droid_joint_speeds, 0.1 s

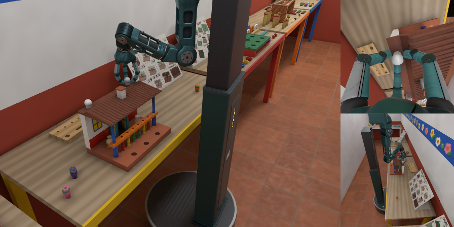R joints -39 -8 128 -43 -111 -112, 309 93 237, 0 0 -100, -67 74 0, 32, tips 0 -25 152, 21 12 152, -21 12 153. Torso joints 836. Base. Camera -396 1035 774, 39 -76 -53, -89 -46 0

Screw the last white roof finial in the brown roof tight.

[0.10, -0.35, 0.29, 0.50, 0.91, -0.98, 0.78, 0.000, 0.000, 0.000, 0.000, 0.000, 0.000, 0.000, 0.000, 0.000, 0.000, 0.000, 0.000, 0.00]
